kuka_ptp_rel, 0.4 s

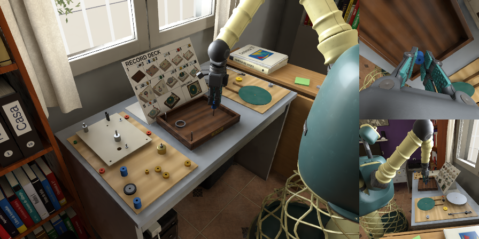R joints 145 34 30 130 -63 -50 62, 554 -176 103, 0 1 -100, 1 -100 -1, 19. Torso joints 480. Base. Camera 383 780 734, 26 -75 -61, -95 -33 -1

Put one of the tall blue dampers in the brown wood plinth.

PTP_REL {A1 -2.64, A2 -1.09, A3 -1.27, A4 0.45, A5 -3.50, A6 3.03, A7 2.42}
GRIP(0.2)
